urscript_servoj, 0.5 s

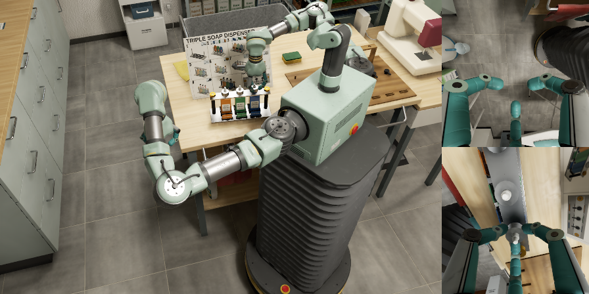R joints 98 34 -104 109 -115 94 -58, 469 -146 145, 0 0 -100, 21 -98 0, 27, tips 0 -22 145, 19 10 146, -18 11 146. L joints 99 84 -67 116 -145 160 -125, 321 460 314, 0 0 -100, 0 -100 0, 44, tips 0 30 132, 26 -15 133, -26 -15 133. Torso joints 432. Base. Camera -440 865 1231, 51 -44 -74, -69 -72 -4
servoj([1.7165, 0.6019, -1.8215, 1.8957, -2.0061, 1.6446, -1.0076]) # right
rq_move(207) # right
set_thumb([0.000, -0.022, 0.145]) # right
set_index([0.019, 0.010, 0.146]) # right
set_middle([-0.018, 0.011, 0.146]) # right
servoj([1.7216, 1.4729, -1.1770, 2.0261, -2.5286, 2.7914, -2.1827]) # left
rq_move(176) # left
set_thumb([0.000, 0.030, 0.132]) # left
set_index([0.026, -0.015, 0.133]) # left
set_middle([-0.026, -0.015, 0.133]) # left
set_torso([0.432])
set_base([0.000, 0.000, 0.0000])

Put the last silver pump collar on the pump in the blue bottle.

servoj([1.5898, 0.6186, -1.6444, 1.8985, -2.1544, 1.8208, 0.1789]) # right
rq_move(234) # right
set_thumb([0.000, -0.005, 0.137]) # right
set_index([-0.003, -0.001, 0.133]) # right
set_middle([0.002, -0.002, 0.134]) # right
servoj([1.7212, 1.4737, -1.1763, 2.0270, -2.5278, 2.7907, -2.1820]) # left
rq_move(177) # left
set_base([0.000, 0.000, -0.0002])
